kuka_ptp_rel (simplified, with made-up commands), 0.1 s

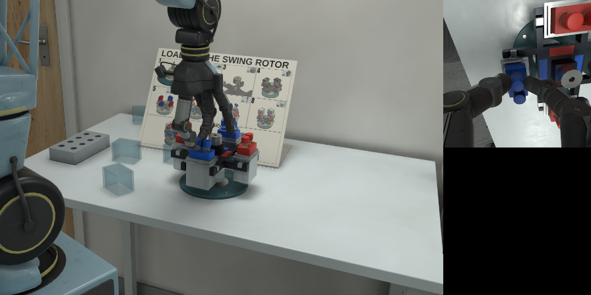R joints 0 1 7 125 0 51 -3, 521 52 147, 5 0 -100, 99 16 5, 13, tips 0 -19 175, 30 98 175, 0 17 178, -30 95 176. Torso joints 322. Base. Camera -213 -663 514, 70 61 -36, 67 -74 3

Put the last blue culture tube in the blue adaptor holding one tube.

PTP_REL {A1 0.01, A2 0.06, A3 -0.01, A4 0.12, A5 -0.01, A6 -0.18, A7 -0.01}
GRIP(0.5)
